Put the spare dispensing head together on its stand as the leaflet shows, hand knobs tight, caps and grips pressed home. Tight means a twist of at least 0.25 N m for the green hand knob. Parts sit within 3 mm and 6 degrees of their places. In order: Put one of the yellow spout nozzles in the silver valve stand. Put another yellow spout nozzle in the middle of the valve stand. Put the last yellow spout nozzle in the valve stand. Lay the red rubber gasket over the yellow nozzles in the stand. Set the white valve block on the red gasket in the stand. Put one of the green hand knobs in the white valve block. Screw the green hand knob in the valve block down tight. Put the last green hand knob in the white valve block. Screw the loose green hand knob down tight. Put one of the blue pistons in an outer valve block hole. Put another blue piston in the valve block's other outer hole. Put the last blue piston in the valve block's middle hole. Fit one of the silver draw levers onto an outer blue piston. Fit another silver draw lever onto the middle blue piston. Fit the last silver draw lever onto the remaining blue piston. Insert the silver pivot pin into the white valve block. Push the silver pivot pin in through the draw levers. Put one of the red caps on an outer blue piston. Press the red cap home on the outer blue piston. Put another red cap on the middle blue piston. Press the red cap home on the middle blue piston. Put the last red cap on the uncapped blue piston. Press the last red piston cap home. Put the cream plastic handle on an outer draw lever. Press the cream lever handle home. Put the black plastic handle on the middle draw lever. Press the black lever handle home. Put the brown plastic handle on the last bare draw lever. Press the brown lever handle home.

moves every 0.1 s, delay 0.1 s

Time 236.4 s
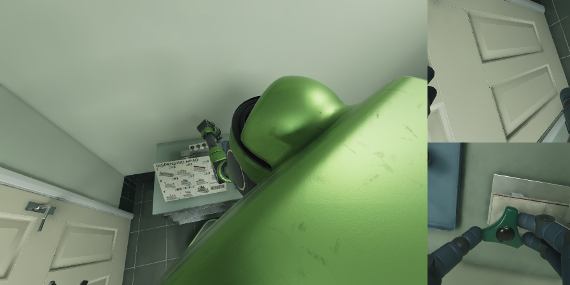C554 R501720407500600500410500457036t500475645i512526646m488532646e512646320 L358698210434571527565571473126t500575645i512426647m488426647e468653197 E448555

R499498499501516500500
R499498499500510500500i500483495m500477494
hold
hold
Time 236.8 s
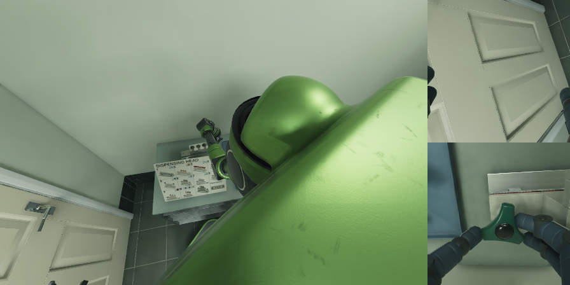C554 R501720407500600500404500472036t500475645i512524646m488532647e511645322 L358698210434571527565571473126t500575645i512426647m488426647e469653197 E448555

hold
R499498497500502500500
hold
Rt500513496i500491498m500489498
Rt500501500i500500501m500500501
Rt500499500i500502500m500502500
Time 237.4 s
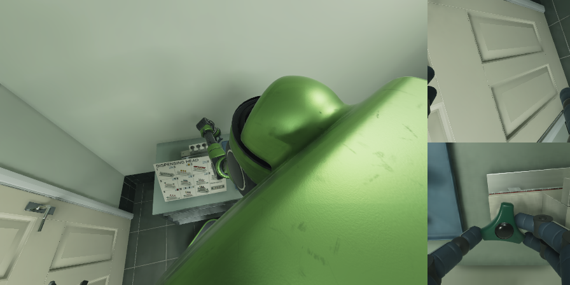C554 R501720407500600500404500473037t500474645i512524647m488532647e511645322 L358698210434571527565571473126t500575645i512426647m488426647e469653196 E448555

Rt500498500i500503500m500503500
Rt500498499i500504499m500504499
Rt500492500i500510500m500508500
Rt500490500i500510500m500505500
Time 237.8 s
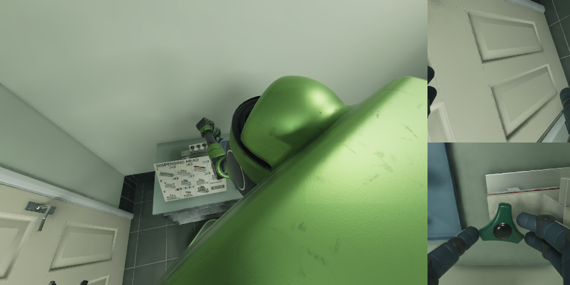C554 R501720407500600500403500474046t500469645i512529646m488536647e511645323 L358698210434571527565571473126t500575645i512426647m488426647e469653197 E448555

Rt500492500
Rt500496500m500501500
Rm500499500
Rm500498500
hold
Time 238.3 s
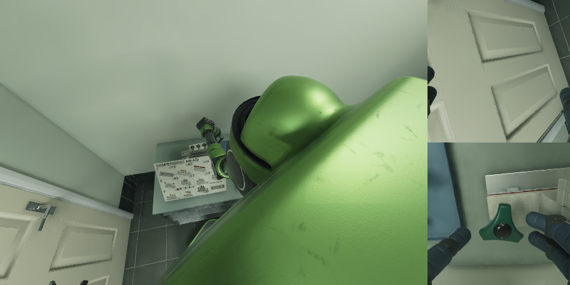C554 R500719408499600500403499474058t500462645i512536646m488538646e511645323 L358698211434571527565571473126t500575645i512426647m488426647e469653197 E448555

hold
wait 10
R500502499500498498500
R500502499500495499500
R501503498500489499500
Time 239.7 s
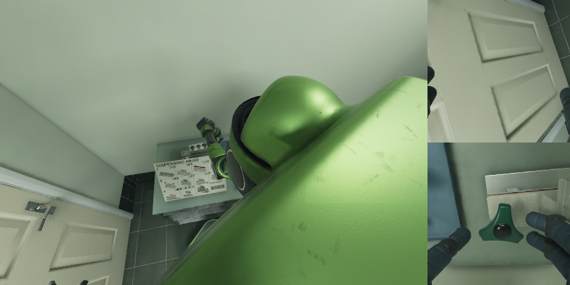C554 R501719408500600500404500473058t500462645i512536646m488537646e511645323 L358698210434571527565571473126t500575645i512426647m488426647e469653197 E448555

R501503497500483499500
R501503496500479499500
R501503496500478499500
R501502497500481499500
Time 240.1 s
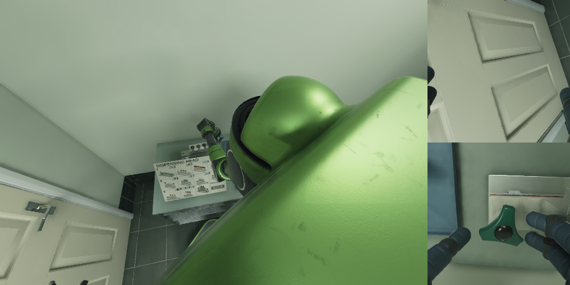C554 R501720407499600499410499457057t500462645i512537646m488534646e513647319 L358698210434571527565571473126t500575645i512426647m488426647e469653197 E448555

R501501498501486499500
R501500499501492499500
Rm500503500
Rm500502500
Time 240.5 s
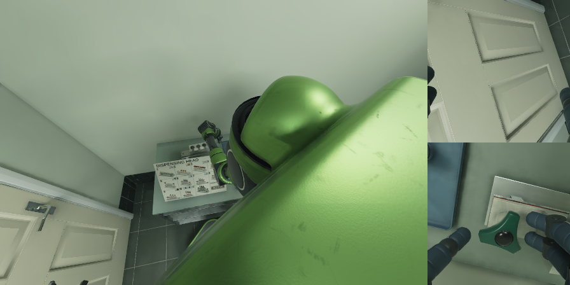C554 R501721406500600499417500444057t500462645i512537646m488535646e514648317 L358698210434571527565571473126t500575645i512426647m488426647e469653197 E448555

Rt500504500i500496500m500496500
Rt500505500i500495500
Rm500495500
Rt500505500i500495500m500495500
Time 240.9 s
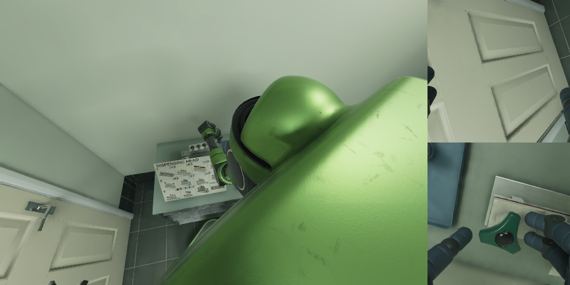C554 R501721407500600500418500443051t500465645i512533646m488533646e514648317 L358698210434571527565571473126t500575645i512426647m488426647e469653197 E448555

Rt500505500i500495500m500495500
Rt500505500i500495500m500495500
Rt500505500i500495500m500495500
Rt500505500i500500501m500501500
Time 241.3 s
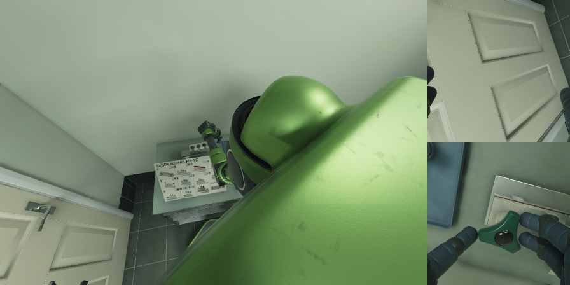C554 R501721407500600500418500443041t500470645i512529647m488528647e514648316 L358698210434571527565571473126t500575645i512426647m488426647e469653197 E448555

Rt500500501i500499500m500499500
Rt500509497i500492498m500492498
Rt500519493i500483495m500483495
Rt500526489i500478493m500478493
hold
Ri500478493m500478493
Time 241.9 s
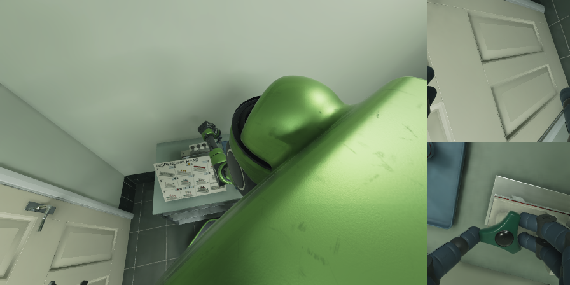C554 R501721407500600500418500443036t500474644i512527646m488527646e514648316 L358698210434571527565571473126t500575645i512426647m488426647e469653197 E448555

Rt500524491
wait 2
R500498499500503500500
R501498498500507500500
R501499498500515500500
R501499498500521500500
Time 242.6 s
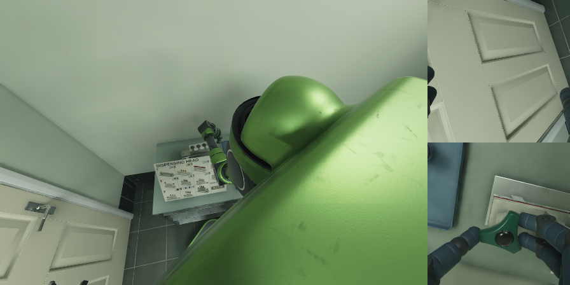C554 R501721406500600499414500448036t500474644i512527646m488527646e513647317 L358698210434571527565571473126t500575645i512426647m488426647e469653197 E448555

R501499498500521500500
R500499499501517500500
R500499500501512499500i500482494m500474492
hold
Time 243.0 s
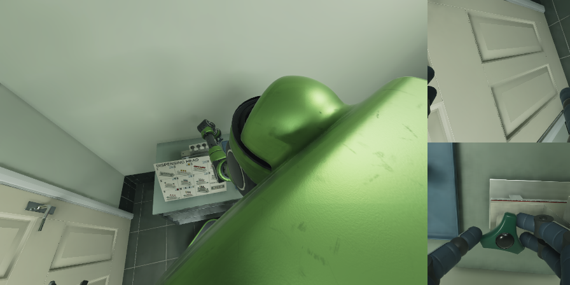C554 R501721406500600499406500465034t500475644i512523646m488529646e512646320 L358698210434571527565571473126t500575645i512426647m488426647e469653197 E448555

hold
R500498504500501500500
hold
hold
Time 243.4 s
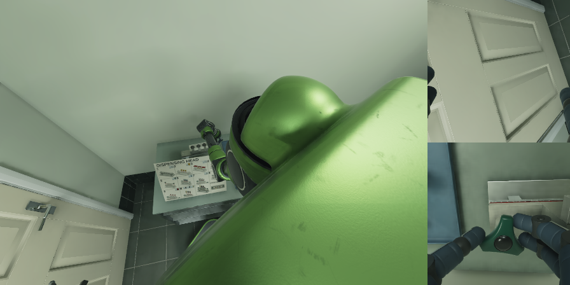C554 R501721406500600499405500468030t500477644i512522645m488528646e512646322 L358698211435571527565571473126t500575645i512426647m488426647e469653198 E448555

hold
Rt500510497i500493498m500486497
Rt500499500i500499500m500499500
Rt500498500i500501500m500501500
Rt500498500i500503500m500502500
R500499504t500497500i500504500m500503500
Rt500491501i500510500m500507500
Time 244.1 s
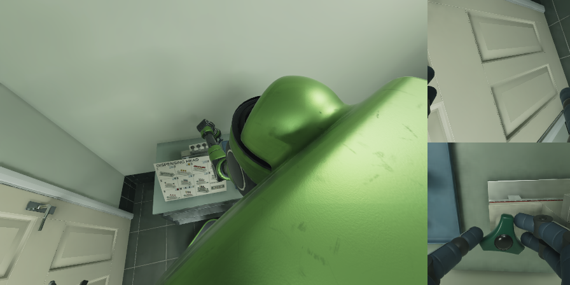C554 R501721406500600499405500468037t500474644i512525646m488532647e512646322 L358698211434571527565571473126t500575645i512426647m488426647e469653198 E448555

Rt500488501i500510500m500508500
Rt500488501m500507500
Rt500494501i500504501m500503500
Rt500499501i500502501m500501500
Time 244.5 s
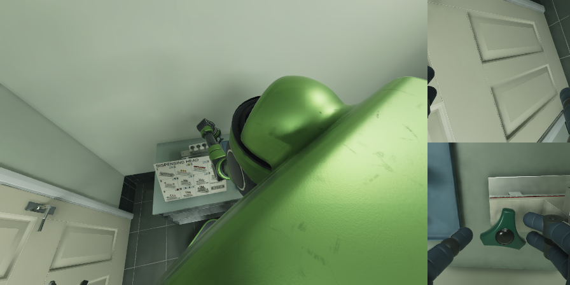C554 R501721407500600500405500468057t500461645i512534646m488537647e512645321 L358698210434571527565571473126t500575645i512426647m488426647e469653197 E448555

Rt500502500m500499500
Rm500499500
hold
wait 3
R501496499
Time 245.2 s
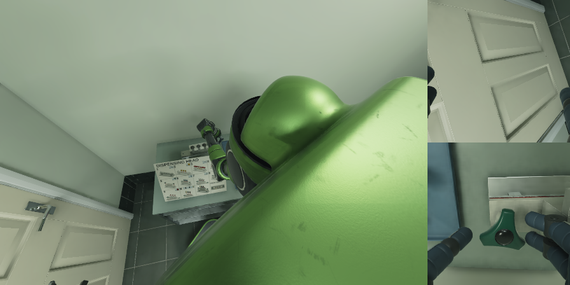C554 R501721407500600500405500468055t500463645i512536647m488536647e512646321 L358698210434571527565571473126t500575645i512426647m488426647e469653197 E448555

R501491498
R501482499
R503474498
R509467493500498500500
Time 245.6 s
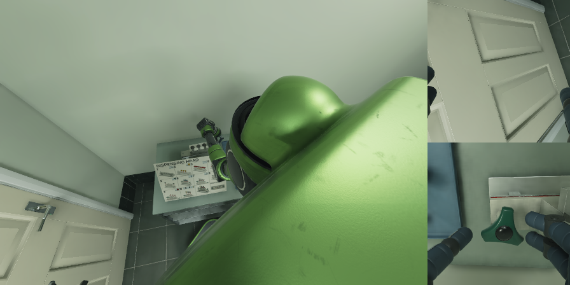C554 R501716406500600500405500468055t500463645i512536647m488536647e513646320 L358698210434571527565571473126t500575645i512426647m488426647e469653197 E448555

R517465485500496500500
R526473475500493500500
R533486466500491500500
R537496461500489500500
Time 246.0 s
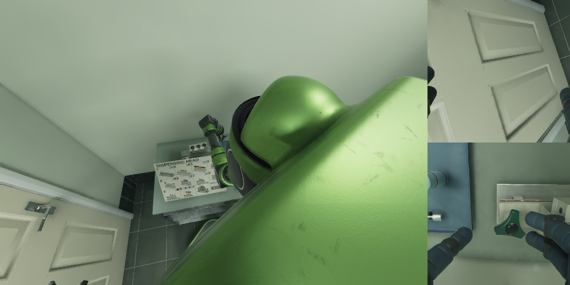C554 R508707400500600500407500462055t500463645i512536647m488536647e517650311 L358698210434571527565571473126t500575645i512426647m488426647e469653197 E448555

R539500459500489500500
R539502458500489500500
R539503459500489500500
R539505460500488500500
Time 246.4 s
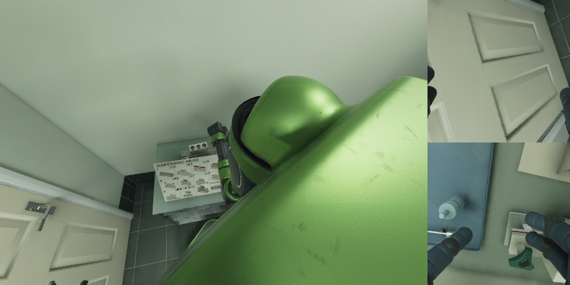C554 R521708387500600500413500451055t500463645i512536647m488536647e523653294 L358698210434571527565571473126t500575645i512426647m488426647e469653197 E448555

R539507461500489499500
R537513461500489499500
R534521462500490500500
R531528462500491500500
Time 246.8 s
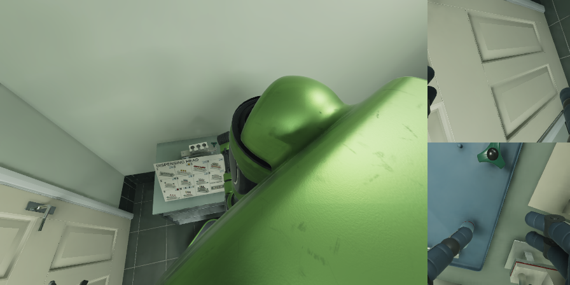C554 R533712375500600499420500440055t500463645i512536647m488536647e525653279 L358698210434571527565571473126t500575645i512426647m488426647e469653197 E448555

R527532464501492500500
R522531468501493499500
R518527474501494500500
R513520482500495500500
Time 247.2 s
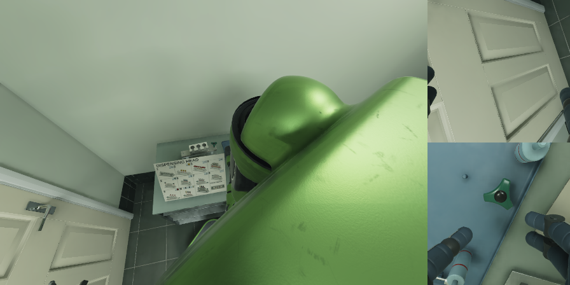C554 R541722365500600500425500433055t500463645i512536647m488536647e523652268 L358698211434571527565571473126t500575645i512426647m488426647e469653197 E448555

R509515488
hold
R502504497
hold
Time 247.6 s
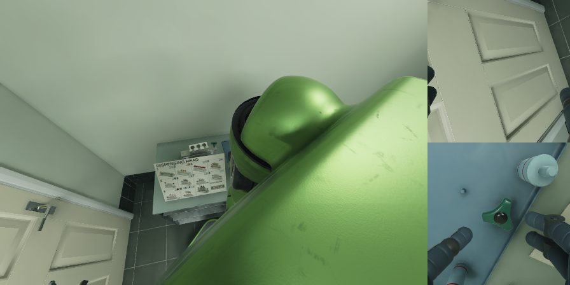C554 R543725362500600500427500431055t500463645i512536647m488536647e522652266 L358698211434571527565571473126t500575645i512426647m488426647e469653197 E448555

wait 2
R501501500
R501503500
R501507500
R501511500
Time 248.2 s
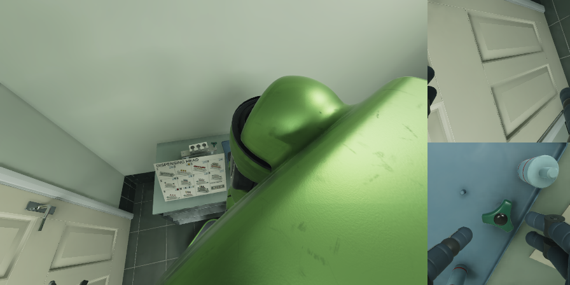C554 R543726362500600500427500431055t500463645i512536647m488536647e523652266 L358698211434571527565571473126t500575645i512426647m488426647e469653197 E448555

R501517501
R501521501
R501520501
R501517499
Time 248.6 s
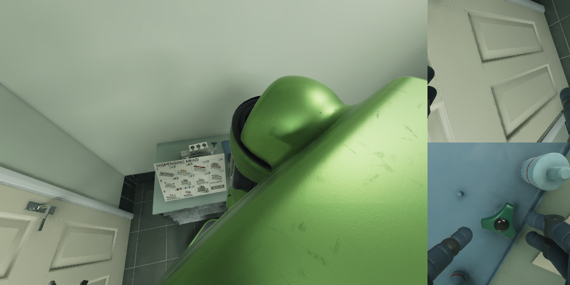C554 R543732362500600500427500431055t500463645i512536647m488536647e523652268 L358698211434571527565571473126t500575645i512426647m488426647e469653197 E448555

R501512499
R500508498
hold
hold
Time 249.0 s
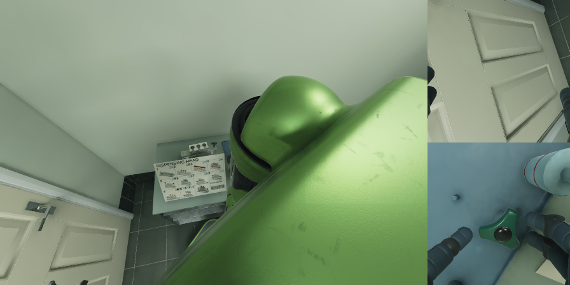C554 R543736362500600500427500432055t500463645i512536647m488536647e523652269 L358698210434571527565571473126t500575645i512426647m488426647e469653197 E448555

hold
Rt500504500i500495500m500496500
Rt500505500m500495500
Rt500505500i500495500m500495500
Rt500505500i500495500m500495500
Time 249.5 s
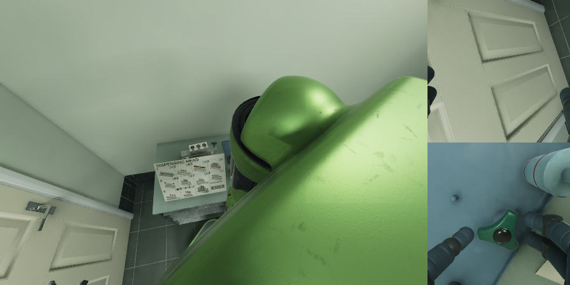C554 R543736362500600500427500431048t500467645i512532647m488533647e523652269 L358698211434571527565571473126t500575645i512426647m488426647e469653197 E448555

Rt500505500i500494500m500495500
Rt500505500i500494500m500495500
R501500500t500505500i500494500m500495500
Rt500499500i500499500m500495500
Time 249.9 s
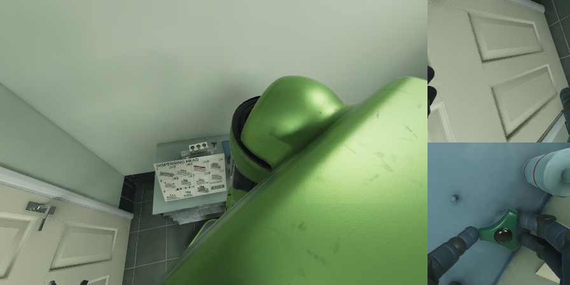C554 R543736362500600500427500431039t500471646i512527647m488528647e523652269 L358698211434571527565571473126t500575645i512426647m488426647e469653197 E448555

Rt500506499i500495499m500496499
Rt500512496i500491497m500492497
Rt500518495i500487496m500489497
Rt500516495m500489497
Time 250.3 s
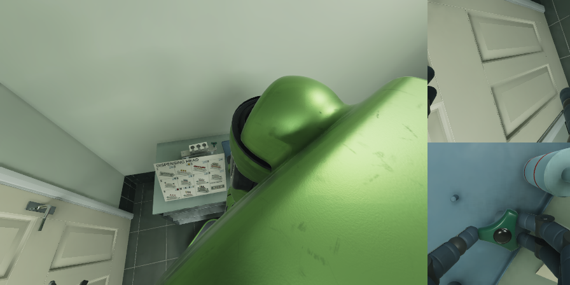C554 R543736362500600500427500431037t500472645i512526647m488527646e523652269 L358698211434571527565571473126t500575645i512426647m488426647e469653197 E448555

Ri500487496m500488497
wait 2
R501497499
R501495499
R501490499
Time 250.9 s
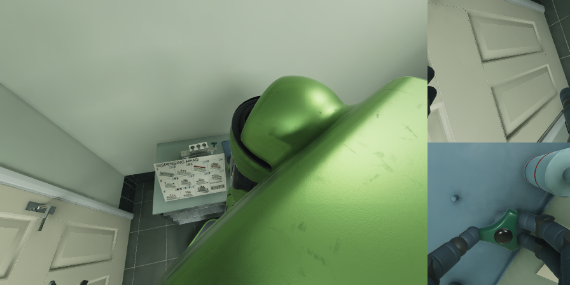C554 R543736362500600500427500431037t500473645i512526647m488527646e523652269 L358698211434571527565571473126t500575645i512426647m488426647e469653197 E448555

R502486500
R502480500
R501476499
R500476499
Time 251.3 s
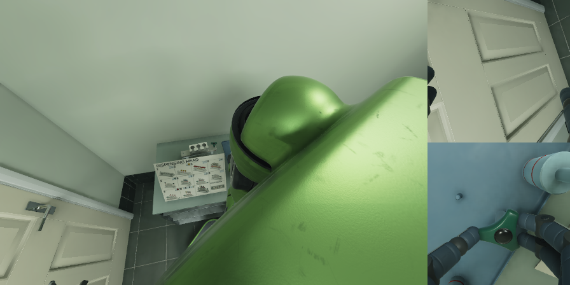C554 R544731362500600500427500431037t500473645i512526647m488527646e522652267 L358698211434571527565571473126t500575645i512426647m488426647e469653197 E448555

R500479499
R500485500
R500490500
R500494500
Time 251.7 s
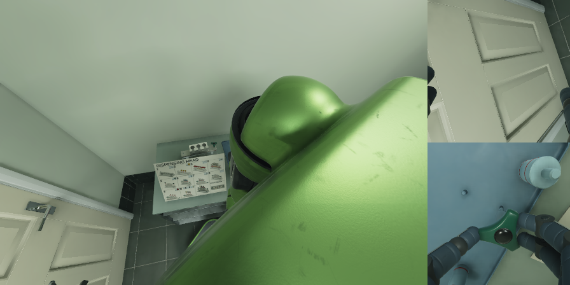C554 R544725362500600500427500431037t500473645i512526647m488527646e522652266 L358698211434571527565571473126t500575645i512426647m488426647e469653197 E448555

hold
hold
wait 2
R500497502500501500500
R498494505500502500500
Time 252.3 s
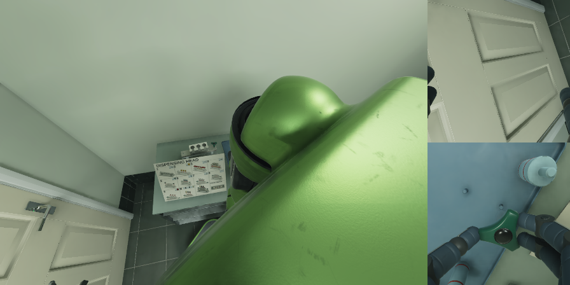C554 R543724362500600500427500431037t500473645i512526647m488527646e522652266 L358698211434571527565571473126t500575645i512426647m488426647e469653197 E448555

R496488510500504500500
R493483516500506499500
R490475522500509499500
R487468527500511499500
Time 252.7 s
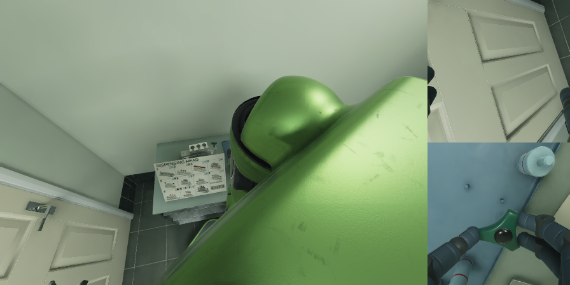C554 R542720366500600500424500435037t500473645i512526647m488527646e524652270 L358698211434571527565571473126t500575645i512426647m488426647e469653197 E448555

R483465531501514500500
R479465532501515501500
R475470532501517502500
R471474531501519502500
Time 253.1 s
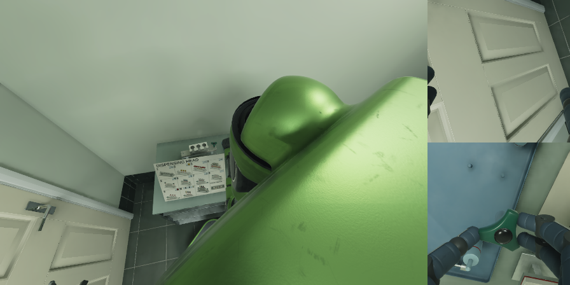C554 R536709376501600501415501447036t500473645i512526647m488527646e525654281 L358698211434571527565571473126t500575645i512426647m488426647e469653197 E448555

R467481529502520503500
R465486527502521503500
R463492524503521504500
R463494522503521505500
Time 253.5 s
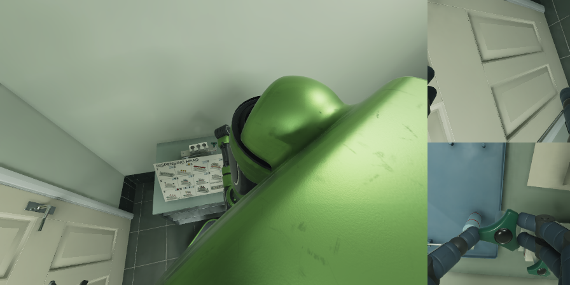C554 R525703385498600503405499468036t500473645i512526647m488527646e523653294 L358698210434571527565571473126t500575645i512426647m488426647e469653197 E448555

R462497522503521505500
R462498523503521505500
R461499524503521505500
R461499523503521505500
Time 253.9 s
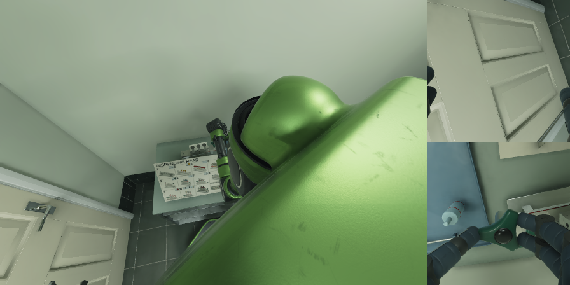C554 R512703393494600507401495491036t500473645i512526647m488527646e519651305 L358698210434571527565571473126t500575645i512426647m488426647e469653197 E448555

R460498522503520505500
R459497521503521504500
R460497520503521505500
R462498518503521505500
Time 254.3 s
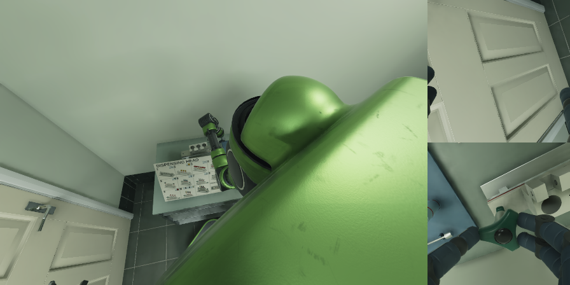C554 R499703400492599513402490515036t500473645i512526647m488527646e514648315 L358698210434571527565571473126t500575645i512426647m488426647e469653197 E448555

R465499516504520505500
R468499514504520506500
R470499511504520506500
R472500509504520506500
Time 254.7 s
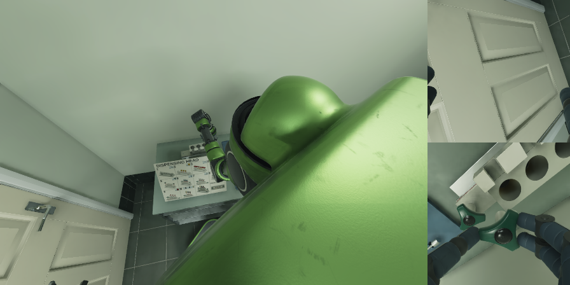C554 R487703406490598519408484536036t500473645i512526647m488527646e509645322 L358698210434571527565571473126t500575645i512426647m488426647e469653197 E448555

R473501507505520506500
R473502506505520506500
R474503505505520506500
R475503504504521506500
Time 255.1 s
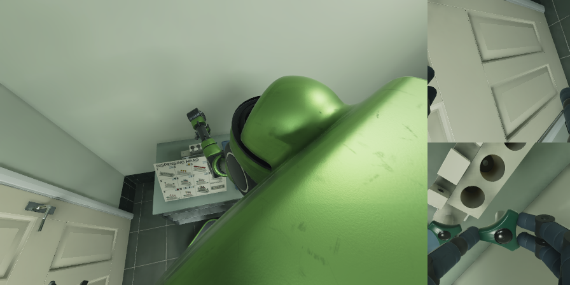C554 R478703409489596526420476555036t500473645i512526647m488527646e506642325 L358698210434571527565571473126t500575645i512426647m488426647e469653197 E448555

R476502502503521506500
R475501499502521505500
R475501497500521505500
R476501496499521504500
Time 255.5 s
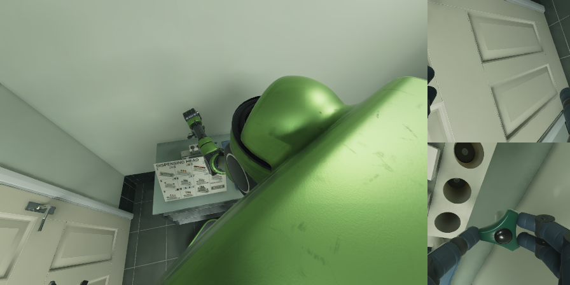C554 R470705410491594532437469571036t500473645i512526647m488527646e503641327 L358698210434571527565571473126t500575645i512426647m488426647e469653197 E448555

R477500494497521503500
R478500492495520503500
R478499490494520502500
R478500488493520502500
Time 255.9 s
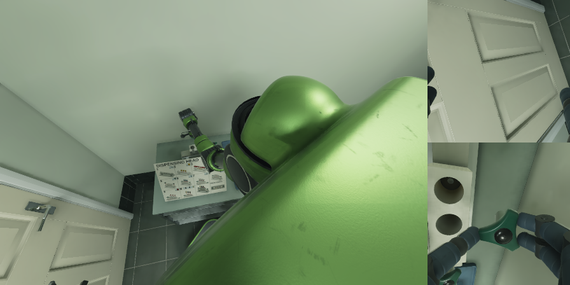C554 R462705408495595531457470585036t500473645i512526647m488527646e499637331 L358698210434571527565571473126t500575645i512426647m488426647e469653197 E448555

R479500488493520502500
R480501488492520502500
R481501488492520502500
R482501487491520502500
